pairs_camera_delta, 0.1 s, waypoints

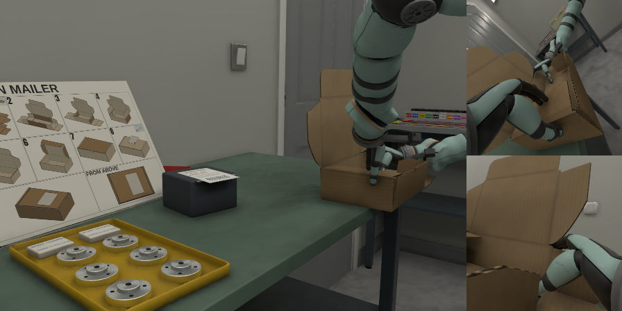R 342 33 1169, -76 59 -26, -64 -65 40, 81, tips 21 -9 103, 18 80 106, 3 90 105. L 298 37 938, 9 90 43, -27 44 -86, 49, tips 12 -8 105, 18 -69 105, 3 -72 105. Base. Camera 276, 0 -98 -18

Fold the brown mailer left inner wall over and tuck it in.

R: position x=+0 y=+14 z=+2 rotation rx=+2.1 ry=+0.1 rz=+0.4 thumb thumb_x=-26 thumb_y=-19 thumb_z=-13 index index_x=+0 index_y=+1 index_z=+0 middle middle_x=+0 middle_y=+1 middle_z=+0 | L: position x=-13 y=+2 z=+5 rotation rx=+1.5 ry=+5.4 rz=+0.9 grip=-5 thumb thumb_x=+1 thumb_y=+0 thumb_z=+0 index index_x=+0 index_y=+2 index_z=+0 middle middle_x=+0 middle_y=+5 middle_z=+0 | base forward=+0 left=+0 turn_left=+0.0
